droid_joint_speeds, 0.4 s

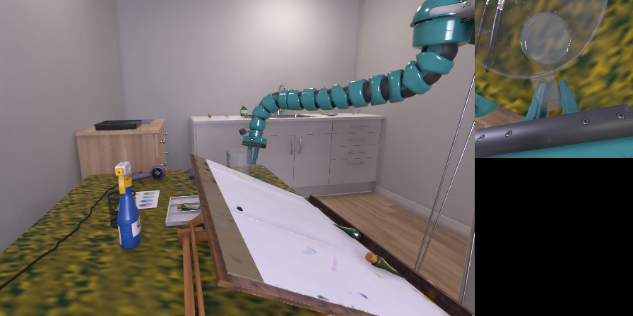R joints 61 27 -7 2 13 -29 93, 606 -653 78, 21 16 -96, 64 -77 1, 22. Torso joints 669. Camera 935 610 388, -20 -96 -22, -98 20 -1

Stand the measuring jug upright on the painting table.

[-0.02, 0.02, 0.01, -0.04, 0.02, 0.02, -0.02, 0.49, -0.001]
